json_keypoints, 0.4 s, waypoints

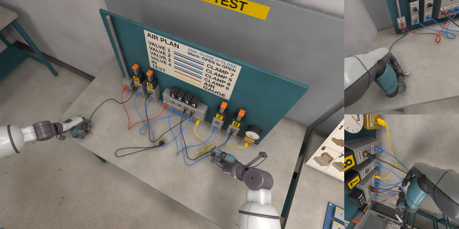R 826 -262 975, 20 98 -3, 0 -3 -100, 8, tips 24 38 133, 26 78 135, 9 54 93. L 655 413 799, 6 -30 -95, -99 -14 -2, 1, tips 24 -42 133, 27 -71 135, 9 -54 88. Base. Camera 467 -288 1949, 40 25 -88, 48 -87 -3
{"right": {"points": [801.9, -378.9, 978.8, 826.4, -261.1, 989.4, 826.4, -261.9, 961.5], "thumb": [24.1, 37.8, 133.2], "index": [26.4, 78.4, 135.3], "middle": [8.9, 54.0, 92.6]}, "left": {"points": [648.3, 449.9, 912.8, 645.3, 411.9, 798.6, 665.7, 414.9, 798.9], "thumb": [24.1, -41.6, 132.5], "index": [27.0, -71.3, 135.1], "middle": [9.0, -54.1, 87.8]}, "base": [0.0, 0.0, 0.000]}

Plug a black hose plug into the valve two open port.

{"right": {"points": [802.2, -378.6, 979.2, 826.7, -260.8, 989.8, 826.6, -261.6, 961.9], "thumb": [24.1, 38.0, 133.2], "index": [26.4, 79.2, 135.2], "middle": [8.9, 54.0, 92.7]}, "left": {"points": [649.3, 450.6, 926.0, 646.7, 412.6, 811.7, 666.4, 415.5, 812.1], "thumb": [24.1, -43.6, 132.4], "index": [28.0, -68.2, 134.1], "middle": [9.0, -54.1, 82.4]}}
